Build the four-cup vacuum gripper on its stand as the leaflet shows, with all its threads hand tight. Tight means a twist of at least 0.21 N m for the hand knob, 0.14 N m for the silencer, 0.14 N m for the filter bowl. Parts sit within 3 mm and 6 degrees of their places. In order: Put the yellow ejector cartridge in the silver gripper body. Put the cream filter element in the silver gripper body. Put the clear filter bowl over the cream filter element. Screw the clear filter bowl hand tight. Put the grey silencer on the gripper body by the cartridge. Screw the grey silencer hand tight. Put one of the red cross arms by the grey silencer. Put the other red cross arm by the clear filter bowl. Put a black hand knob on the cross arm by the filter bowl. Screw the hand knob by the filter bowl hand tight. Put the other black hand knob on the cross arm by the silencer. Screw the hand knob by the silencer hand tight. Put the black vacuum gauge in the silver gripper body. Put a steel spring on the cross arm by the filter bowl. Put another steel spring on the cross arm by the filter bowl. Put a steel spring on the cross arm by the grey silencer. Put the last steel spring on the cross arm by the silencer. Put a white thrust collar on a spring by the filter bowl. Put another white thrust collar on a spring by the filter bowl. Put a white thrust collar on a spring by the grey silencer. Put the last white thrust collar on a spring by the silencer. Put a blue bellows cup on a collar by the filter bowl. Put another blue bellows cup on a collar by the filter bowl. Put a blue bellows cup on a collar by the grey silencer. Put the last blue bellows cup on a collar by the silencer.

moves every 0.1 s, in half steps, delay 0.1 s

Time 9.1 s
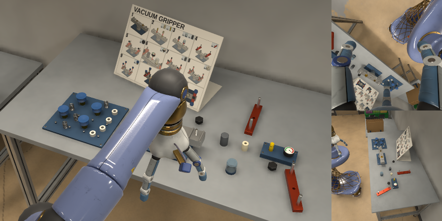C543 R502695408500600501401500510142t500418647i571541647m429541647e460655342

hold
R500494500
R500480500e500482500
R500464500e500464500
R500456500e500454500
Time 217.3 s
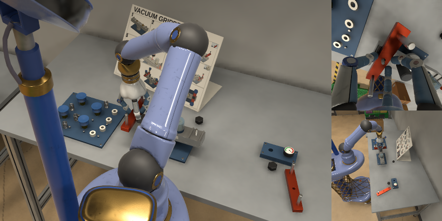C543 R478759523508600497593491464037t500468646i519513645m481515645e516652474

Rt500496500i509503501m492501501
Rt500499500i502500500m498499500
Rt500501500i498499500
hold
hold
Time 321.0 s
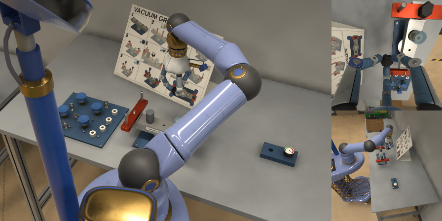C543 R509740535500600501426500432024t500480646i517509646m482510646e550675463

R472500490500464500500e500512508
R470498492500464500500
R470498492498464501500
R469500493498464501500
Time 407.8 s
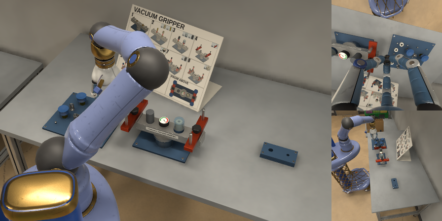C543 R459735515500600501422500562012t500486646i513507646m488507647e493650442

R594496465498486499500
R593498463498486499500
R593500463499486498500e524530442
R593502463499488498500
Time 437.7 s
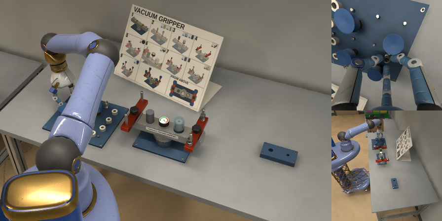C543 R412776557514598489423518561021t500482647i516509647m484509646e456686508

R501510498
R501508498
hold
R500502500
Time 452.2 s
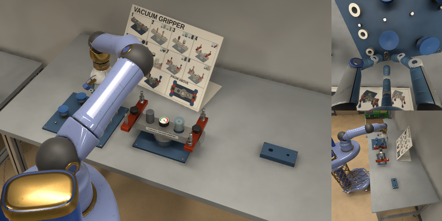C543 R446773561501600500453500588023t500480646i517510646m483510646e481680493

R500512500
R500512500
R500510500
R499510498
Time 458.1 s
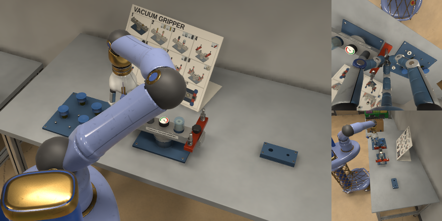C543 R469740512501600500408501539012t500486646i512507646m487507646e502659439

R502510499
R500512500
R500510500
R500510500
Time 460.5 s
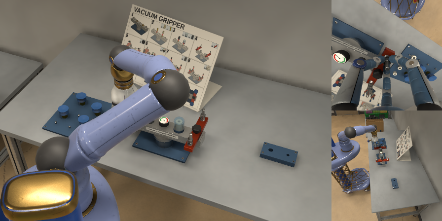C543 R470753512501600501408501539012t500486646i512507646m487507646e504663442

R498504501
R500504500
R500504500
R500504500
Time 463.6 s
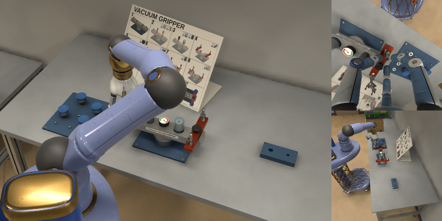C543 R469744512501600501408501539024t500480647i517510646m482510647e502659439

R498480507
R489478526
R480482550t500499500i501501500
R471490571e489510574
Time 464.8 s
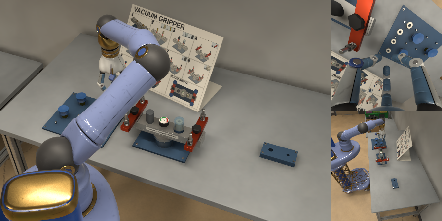C543 R456750546501600499408501539026t500478647i519511646m482510647e493669475

R487590525
R492586515
R500574506
R502552501
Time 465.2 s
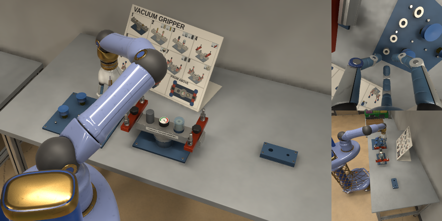C543 R453768552501600500408501539027t500478647i519511646m481510647e491679484

R502532499
hold
R501504498
hold
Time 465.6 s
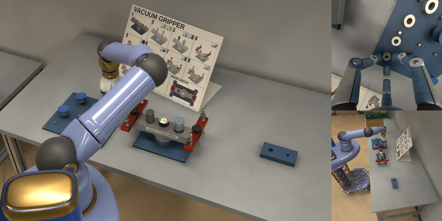C543 R454776552501600500408501539027t500478647i519511646m481510647e492683485

hold
hold
R500504500
R500508500
R500510500
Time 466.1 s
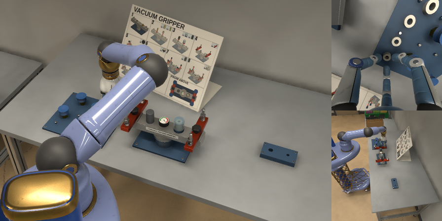C543 R454776552501600501408501539027t500478647i519511646m481510647e492683485

R500510500
R500510500
R501510502
R501510502
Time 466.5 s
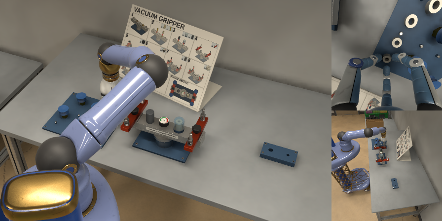C543 R454778552501600501408501539027t500478647i519511646m481510647e492684486

R500510500
R500508500
hold
R500502500
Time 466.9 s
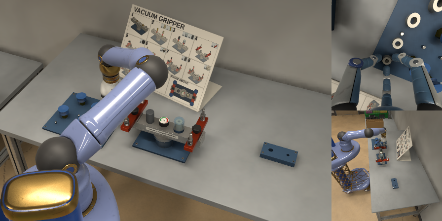C543 R454780552501600501408501539027t500478647i519511646m481510647e492685486

R500502500
R500504500
hold
hold
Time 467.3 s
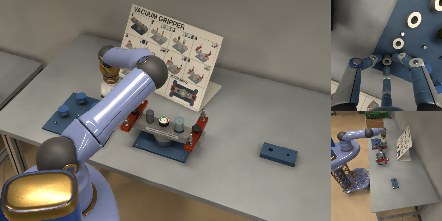C543 R454781553501600501408501539027t500478647i519511646m481510647e492686487

hold
Rt500506500i496498500m505497500
hold
Rt500506500i496498500m505497500
Rt500506500i496498500m505497500
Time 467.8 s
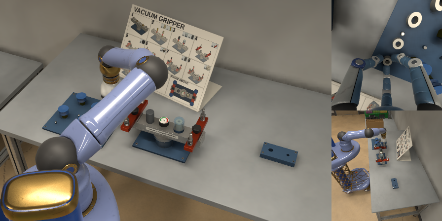C543 R454781553501600501408501539019t500483647i516509647m485508647e492686487

Rt500503499i497499499m504498498
Rt500505497i493496497m508496496
Rt500508495i489493494m512493493
Rt500509495i489493493m512493493
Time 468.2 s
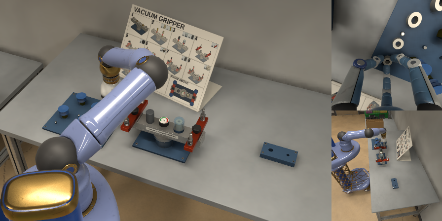C543 R454781553501600501408501539016t500485647i516509647m486508647e492686487

Rt500508496
Ri489494494m511494494
hold
hold
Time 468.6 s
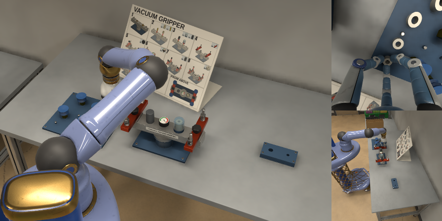C543 R454781553501600501408501539015t500485646i515509646m486507647e492686487

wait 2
R501494498
R501484498
R499468498
R500454500
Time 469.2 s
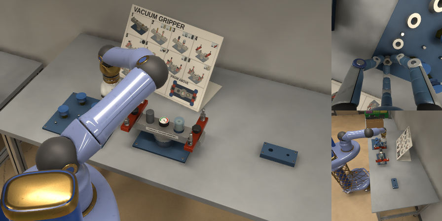C543 R454780552501600501408501539015t500485646i515509646m486507647e492685486

R502438499
R503424497
R506410494
R512404492
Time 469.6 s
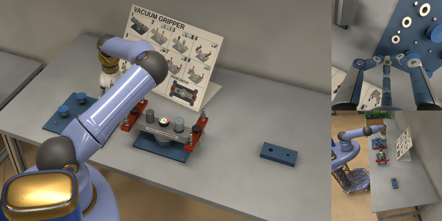C543 R454767552501600501408501539015t500485646i515509646m486507647e492678483

R519404486
R528410477i490494495m512496494e510464457
R543426464
R559444453
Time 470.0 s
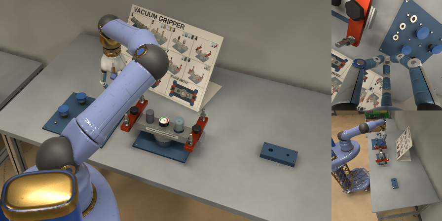C543 R458747549501600501408500539015t500485646i515509646m487507647e492669475

R568462442
R572476434498500501500
R571488430
R573494430
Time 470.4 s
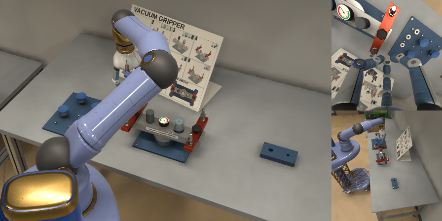C543 R472738537501600501408500539015t500485646i516508646m487508646e498663459

R575500429
R575502429
R575500431
R575498431
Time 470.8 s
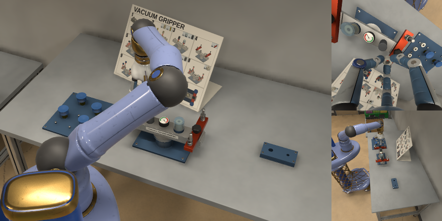C543 R487738522501600501408500539015t500485646i516508646m487508646e503662442

R576500433i489495495m511494494e512512428
R576502433e510516430
R576502433
R573500432
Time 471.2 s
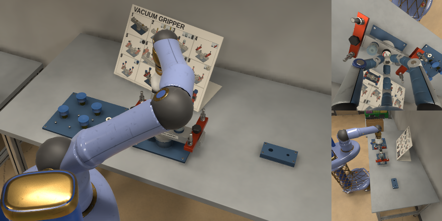C543 R503738508500600501408500539015t500485646i515509646m487508646e505664425

R569502437
R562504444
R550510458
R536516468
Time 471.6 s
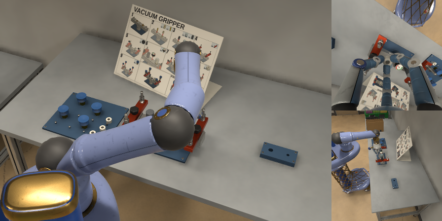C543 R518738495500600501408500539015t500485646i515509646m487508646e505667413

R520520483
R506518494
R500510500
hold
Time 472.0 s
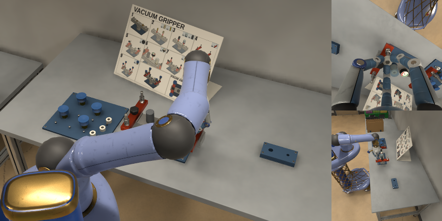C543 R523742490500600501408500539015t500485646i515509646m487508646e506669410

hold
hold
R498502501
R498504501
R498506501
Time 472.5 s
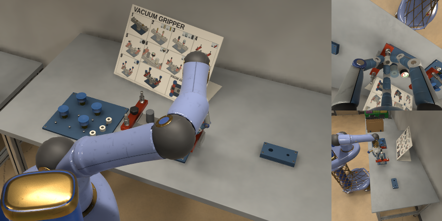C543 R523743490501600501408500539015t500485646i515509646m487508646e506669410

R498506501
R498506501
R500506500
R500506500
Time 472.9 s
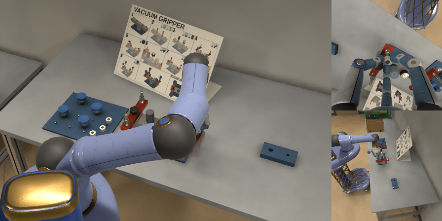C543 R523744490501600501408500539015t500485646i515509646m487508646e506669410

R498506501
R498506501
R498508501
R498508501
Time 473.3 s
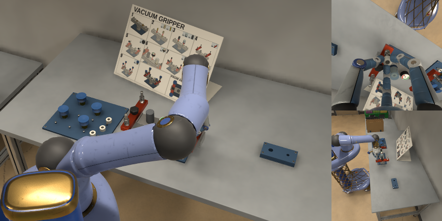C543 R523745490501600500408500539015t500485646i515509646m487507646e506670410

R498508501
R500506500
R500506500
R500508500
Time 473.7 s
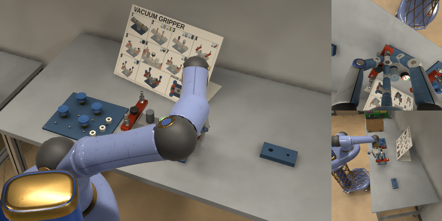C543 R523747490501600501408500539015t500485646i515509646m487507646e507670410

R498508501
R498506501
R500504500
R500504500
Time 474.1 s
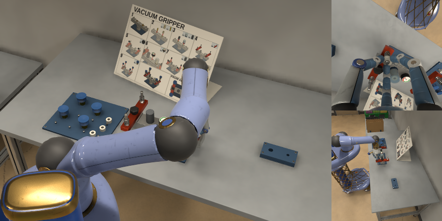C543 R522749490501600501408500539015t500485646i515509646m487507646e507671410

R500504500e506510498
R500504500i489493494m511496494e504508499
R500504500
R500504500
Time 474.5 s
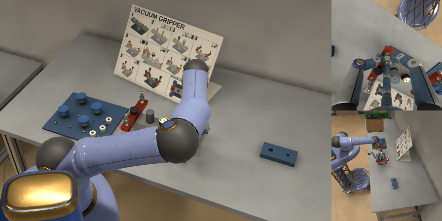C543 R523750490501600501408500539015t500485646i515508646m487507646e508672410

R500504500
hold
R500502500
R500504500
R500506500
R500500500
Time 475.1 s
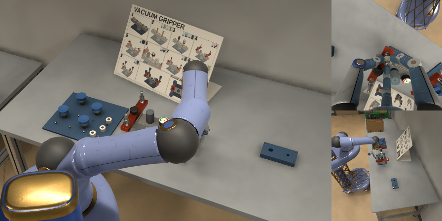C543 R523750490501600501408500539015t500485646i515508646m487508646e508672410

Rt501507497i489495495m511495495
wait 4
Rt501506498i490495496m509496496
Rt500503499i496498498m504498498
Rt500499500i501500500m499500500
Ri501501500m499501500
Rt500498500i501501500m499501500
Rt500498500i502501500m498501500
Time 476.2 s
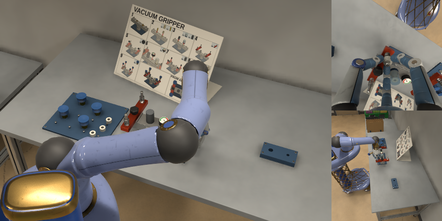C543 R523750490501600501408500539019t500483646i517510646m485509646e508672410

Rt500497500i502501500m498502500
Rm498501500
Rt500497500m498501500
Ri499500500
Ri499500500
R500494500i500500501
R500490500m499500500
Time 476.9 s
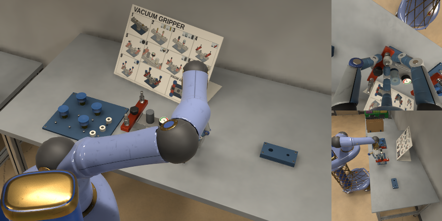C543 R523750490501600501408500539025t500479647i518510646m482510646e508672410

R500484500
R500480500
R500474500i500500499
R498470501
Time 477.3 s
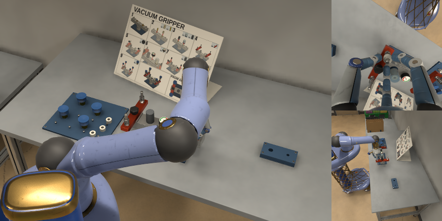C543 R523747490501600501408500539026t500479647i519511647m482510646e507671410

R498478501
hold
hold
hold
